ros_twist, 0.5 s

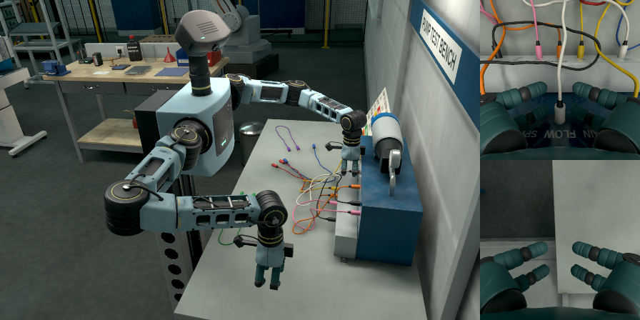R 345 -400 184, 0 0 -100, 1 100 0, 29, tips 19 -22 109, 19 23 109, -19 23 109, -19 -23 109. L 526 190 145, 1 0 -100, 2 100 0, 30, tips 19 23 109, 19 -24 109, -19 -23 109, -19 23 109. Base. Camera 483 -1048 917, -25 83 -50, 96 26 -6

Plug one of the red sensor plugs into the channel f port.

right_twist: {linear: {x: 0.000, y: 0.000, z: 0.000}, angular: {x: 0.00, y: 0.00, z: 0.00}}
right_gripper: {position: 0.029}
right_thumb: {thumb_x: 0.000, thumb_y: 0.000, thumb_z: 0.000}
right_index: {index_x: 0.000, index_y: 0.000, index_z: 0.000}
right_middle: {middle_x: 0.000, middle_y: 0.000, middle_z: 0.000}
right_ring: {ring_x: 0.000, ring_y: 0.000, ring_z: 0.000}
left_twist: {linear: {x: -0.093, y: -0.001, z: 0.066}, angular: {x: 0.00, y: 0.00, z: 0.07}}
left_gripper: {position: 0.029}
left_thumb: {thumb_x: 0.000, thumb_y: 0.000, thumb_z: 0.000}
left_index: {index_x: 0.000, index_y: 0.000, index_z: 0.000}
left_middle: {middle_x: 0.000, middle_y: 0.002, middle_z: 0.000}
left_ring: {ring_x: 0.000, ring_y: 0.000, ring_z: 0.000}
cmd_vel: {linear: {x: 0.000, y: 0.000}, angular: {z: 0.000}}
